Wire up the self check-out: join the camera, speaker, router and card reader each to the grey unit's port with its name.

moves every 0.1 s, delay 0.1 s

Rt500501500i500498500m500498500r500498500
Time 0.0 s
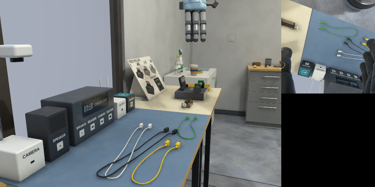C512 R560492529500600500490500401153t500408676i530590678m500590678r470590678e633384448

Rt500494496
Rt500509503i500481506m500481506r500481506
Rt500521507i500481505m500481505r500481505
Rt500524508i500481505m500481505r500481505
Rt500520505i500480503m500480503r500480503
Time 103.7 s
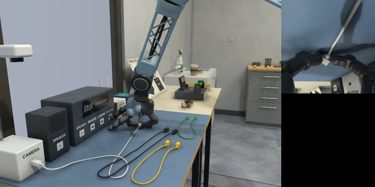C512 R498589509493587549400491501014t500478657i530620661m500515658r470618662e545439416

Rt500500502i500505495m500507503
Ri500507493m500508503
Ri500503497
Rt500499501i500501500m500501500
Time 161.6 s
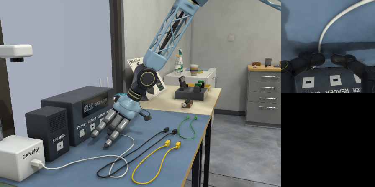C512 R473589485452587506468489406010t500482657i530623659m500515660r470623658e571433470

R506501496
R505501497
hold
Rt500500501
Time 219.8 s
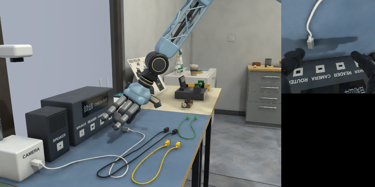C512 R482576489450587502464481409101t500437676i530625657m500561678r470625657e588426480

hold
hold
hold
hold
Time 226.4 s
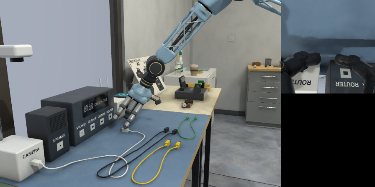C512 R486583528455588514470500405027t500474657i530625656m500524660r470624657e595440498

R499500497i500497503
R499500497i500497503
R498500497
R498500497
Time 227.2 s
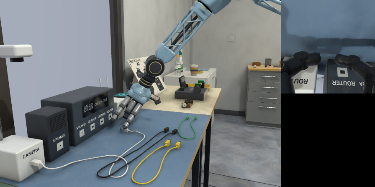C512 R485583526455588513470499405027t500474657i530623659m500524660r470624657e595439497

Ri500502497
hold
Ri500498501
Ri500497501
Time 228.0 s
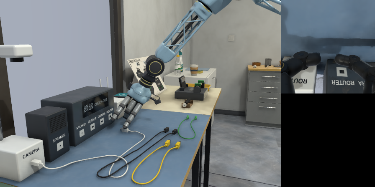C512 R485583526455588513470499405027t500474657i530621660m500524660r470625657e595440497

Ri500505493
R499502498i500500497
R499501498i500501496
R498501497i500502495
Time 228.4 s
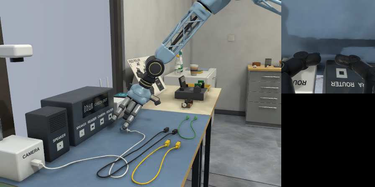C512 R485584526455588513470499405027t500474657i530624657m500524660r470624657e594440496

R499502498i500503494
Ri500504493
R500501499i500505492
Ri500506491
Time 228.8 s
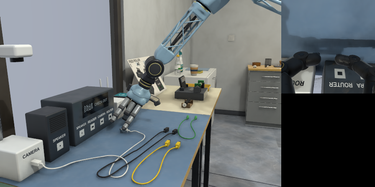C512 R484584525455588514470499405027t500474657i530625657m500524660r470624657e593439495

Ri500507490
Ri500508489
Ri500502498
Ri500498502
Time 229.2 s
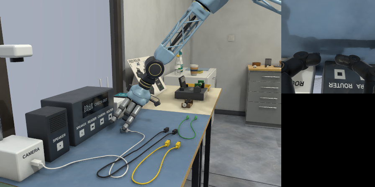C512 R484584525455588514470500405027t500474657i530629653m500524660r470624657e592439494

Ri500497503
hold
R500499500
R500496500i500502498
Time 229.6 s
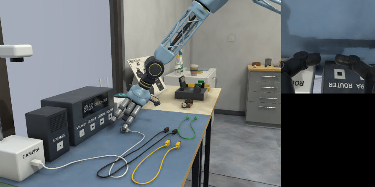C512 R484584525455588514470500405027t500474657i530624658m500524660r470624657e592439494

R499492500
R499490500i500502498
R500489500
R501490500
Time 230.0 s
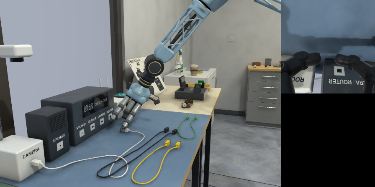C512 R484581525455588514470500405027t500474657i530623658m500524660r470624657e593437494

R500490500
hold
R500498500
hold
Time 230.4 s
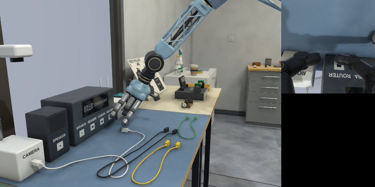C512 R484578525455588514470500405027t500474657i530623658m500524660r470624657e595436494

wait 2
R500500497t500497500m500504500
R501500494t500493500m500507500
R502500490t500490501m500510500
R502500487t500489506m500511505
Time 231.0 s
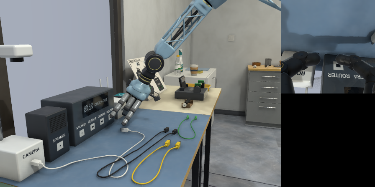C512 R484578523455588514470500405035t500470657i530623658m500528660r470624657e594434492

R502500485t500488511m500512510
R502500484t500489514m500510514
R503501483t500489513m500511513
R503500483t500490508m500510508
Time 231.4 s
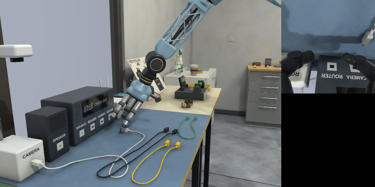C512 R486578517455588514470500405064t500456669i530623658m500543672r470624657e590430487

R503500483t500490504m500511504
R503500484501500499500t500489501m500511501
R503501484t500489500m500511500
R502500485t500492500
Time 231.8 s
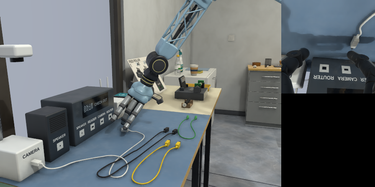C512 R487579511455588515470501405091t500443676i530623658m500556678r470624657e585426479

R502500489m500504500
R502500492
hold
hold
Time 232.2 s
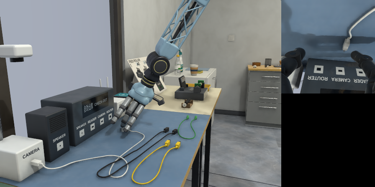C512 R488579506456588515470501405102t500437676i530623658m500562678r470624657e583424474

hold
R500500500
hold
hold
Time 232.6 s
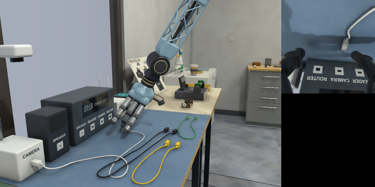C512 R488579506456588515470501405102t500437676i530623658m500562678r470624657e583424474

hold
R500501500
R500503500
R500506500
R500507501
R501508501
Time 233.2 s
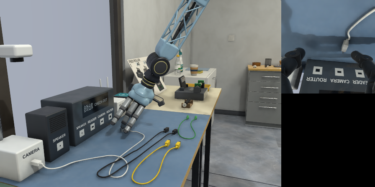C512 R488580506456588515470501405102t500437676i530623658m500562678r470624657e582425474

R501508501
R500507500
R500506501
R501503502
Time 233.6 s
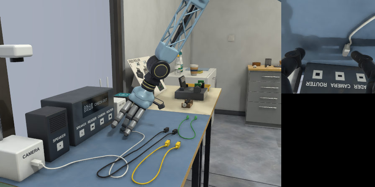C512 R488583507456588515470501405102t500437676i530623658m500562678r470624657e580427474

R501501503
R501499503
R502499503
R502498503
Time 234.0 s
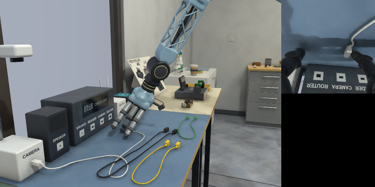C512 R488584508456588515470501405102t500437676i530623658m500562678r470624657e580427475

R501498503
R501498503
R501498502
R501498502
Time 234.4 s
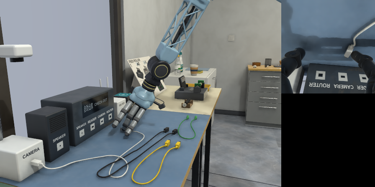C512 R488583509456588515470501405102t500437676i530623658m500562678r470624657e581427476

R501499503
R501500503
R502499503
R501499502
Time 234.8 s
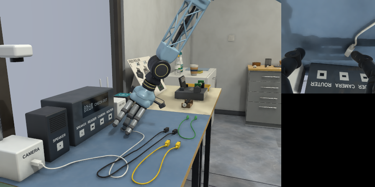C512 R489583510456588515470501405102t500437676i530623658m500562678r470624657e583427478

hold
R500500501
hold
R501500500
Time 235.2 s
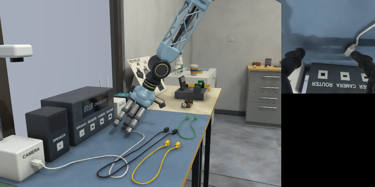C512 R489582511456588515470501405102t500437676i530623658m500562678r470624657e584427478

hold
hold
hold
hold
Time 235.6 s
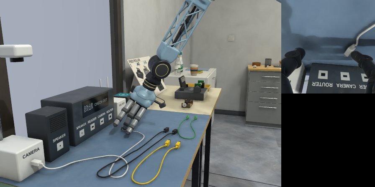C512 R489583511456588515470501405102t500437676i530623658m500562678r470624657e583427478

R500500501
R500500502
R500500503
R500501503
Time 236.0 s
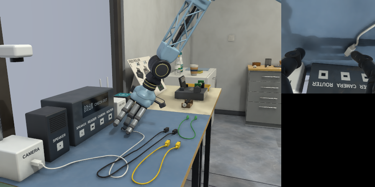C512 R489583511456588515470501405102t500437676i530623658m500562678r470624657e584428479

R501501503
R501501503
R501500503
R501501503
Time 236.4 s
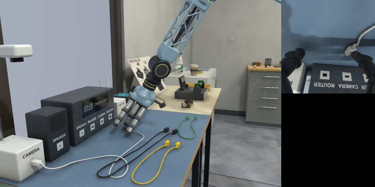C512 R490583512456588515470501405102t500437676i530623658m500562678r470624657e585428480

R501501503
R502501503
R502501503
R502501503m500499500
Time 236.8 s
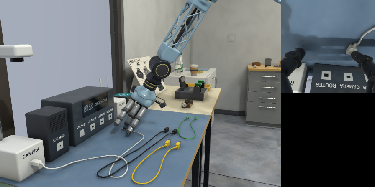C512 R490583513456588515470501405103t500437676i530623658m500563678r470624657e586429482

R502501503
Rm500498500
R501500501m500497500
hold
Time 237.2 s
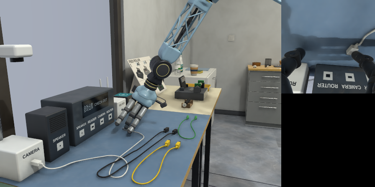C512 R491583514456588515470501405103t500437676i530623658m500563678r470624657e586429482

R500500501m500497500
hold
hold
hold
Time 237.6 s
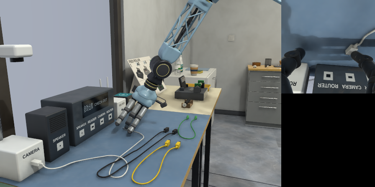C512 R491583515456588515470501405101t500437676i530623658m500561678r470624657e587429483

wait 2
R500501501
R501501502
R501502502
R502502503m500498501
R502501504
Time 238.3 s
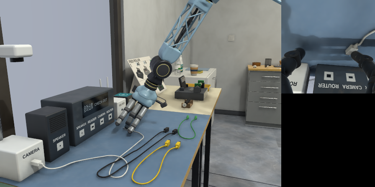C512 R491583515455588515470501405102t500437676i530623658m500562678r470624657e587429483

R503501506
R504501506
R504501506
R504501506m500495500
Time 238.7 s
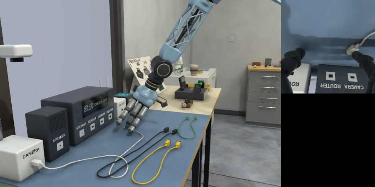C512 R492583517455588515470501405104t500437676i530623658m500564678r470624657e589430485

R504502507
R505502508m500495500
R505501508m500495501
R505501508
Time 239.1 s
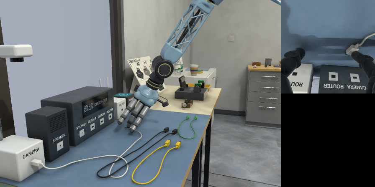C512 R493583519455588515470500405103t500437676i530623658m500563678r470624657e592431488

R504501506
R504502505m500494501
hold
hold
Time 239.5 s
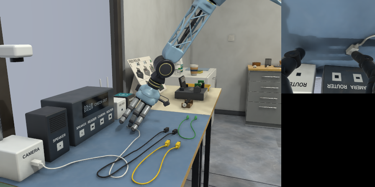C512 R495583521455588514470500405103t500437676i530623658m500563678r470624657e593431490

Rm500493500
hold
Rm500493500
hold
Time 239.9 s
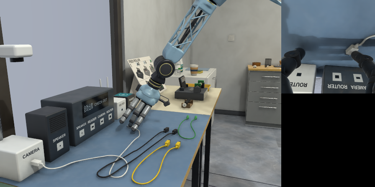C512 R495583521455588514470500405102t500437676i530623658m500562678r470624657e593431490

hold
R501500501
R501499501
R500497502
R500496501
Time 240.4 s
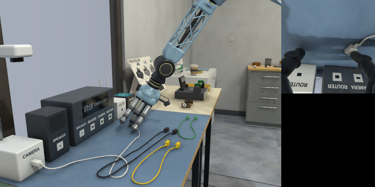C512 R495583521455588515470501405098t500437676i530623658m500558678r470624657e594431489

R500496500m500500501
R500496499m500504500
R500496500m500505500
R500497500
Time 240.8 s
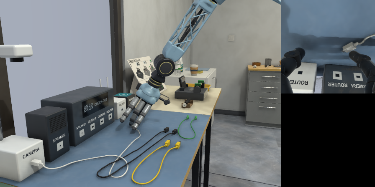C512 R495582521456588515470501405099t500436676i530623658m500559679r470624657e594430489

R500497500
R500497500
hold
hold
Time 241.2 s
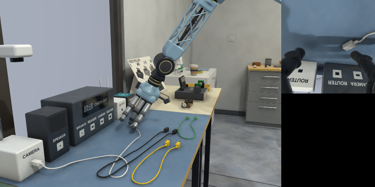C512 R495580521456588515470501405102t500437676i530623658m500561678r470624657e595429489

hold
R498498499499503501500t500503500i500502498m500499500
R496497499499506501500t500506500m500495500
R493496497498509501500t500510500m500492500
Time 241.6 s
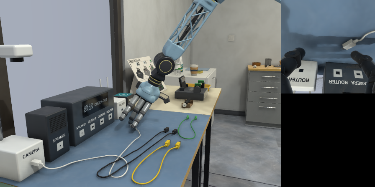C512 R494580521456588516466500406098t500439676i530623659m500560678r470624657e593428487

R491496496497512501500t500510500i500502498m500490500
R492496495497515501500m500489499
R493497493498516501500t500505499m500488494
R495499490499515501500t500505499m500488489
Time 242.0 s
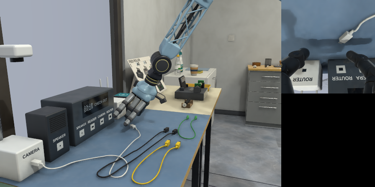C512 R491579519458588520449495414076t500448676i530622660m500547677r470624657e584425477

R498500489499515501500t500507494m500489485
R500502488500514501500t500509490m500490488
R501504486500514501500t500511485m500491492
R501504486500513501500t500511486m500490497
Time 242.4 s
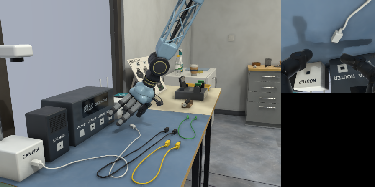C512 R491579515460588527433493426051t500458667i530622660m500533661r470624657e572423459

R501505486500513501500t500509491m500494499
R501507484500514500500t500506496m500495500
R500508485501511500500t500505499m500497500
R500507491501507500500t500504500
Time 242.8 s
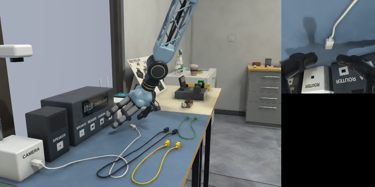C512 R491582509465587533421491439034t500468657i530622660m500525660r470624657e562424443

R502506497t500504501
R501504499t500504501
R500503499i500504496
hold
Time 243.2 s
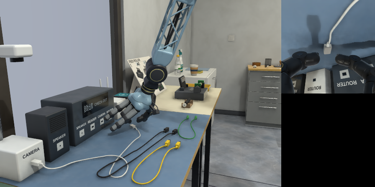C512 R492584508465587535420492441029t500472658i530622660m500524660r470624657e559426440

hold
Rt500501500
Ri500504496
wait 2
Rt500502500i500503497m500498500
R500502500t500501499i500502498m500497499r500499501
R500504500500499500500t500504498i500499500m500493497r500495504
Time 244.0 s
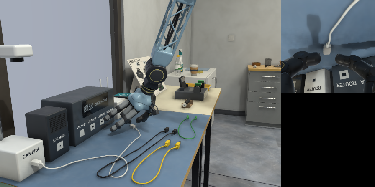C512 R492584508466587535420492441026t500474658i530622660m500523660r470624657e559426440

R500505500t500500499i500503497m500499500r500501500
R500505500500498500500t500503499i500502498m500496499r500498502
R500506499t500500501i500505496m500503502r500503498
R500506499500498500500i500505496
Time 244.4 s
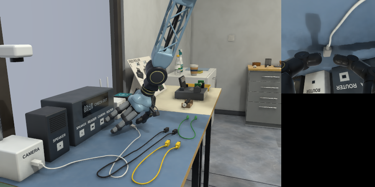C512 R492586508465587534421492440020t500476657i530619662m500519659r470623658e558428440

R500506499500498500500t500499501
R500505500500498500500i500504496
R500505500i500502498
R499504500500499500500
